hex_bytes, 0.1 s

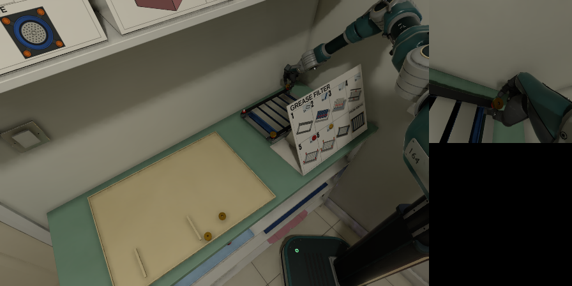R 340 737 1013, 0 100 1, -31 -1 95, 17, tips 15 25 124, 16 68 125, 7 44 69, -10 41 62, -22 41 56. Base. Camera 1649, -5 76 65, 100 7 0

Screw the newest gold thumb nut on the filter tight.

800800800800800800DF07B682280083B7D3800800800800800800800800800800800800800
